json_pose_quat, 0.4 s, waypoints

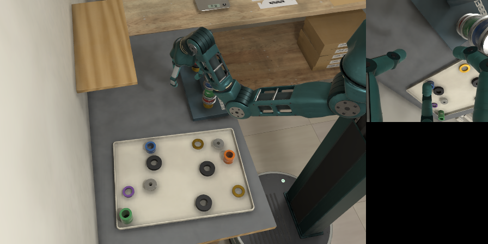R 478 -336 192, 7 -4 -100, -33 94 -6, 82, tips 0 -46 153, 48 28 152, -40 23 153. Base. Camera 645 484 1124, -12 -55 -83, -98 19 2
{"arm": {"position": [0.478, -0.336, 0.192], "rotation": [0.031, -0.167, 0.985, -0.026], "gripper": 0.082, "thumb": [0.000, -0.046, 0.153], "index": [0.048, 0.028, 0.152], "middle": [-0.040, 0.023, 0.153]}, "base": [0.000, 0.000, 0.000]}

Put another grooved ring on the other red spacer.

{"arm": {"position": [0.492, -0.192, 0.135], "rotation": [0.013, -0.358, 0.934, -0.015], "gripper": 0.078, "thumb": [0.000, -0.047, 0.153], "index": [0.041, 0.024, 0.152], "middle": [-0.041, 0.023, 0.153]}}
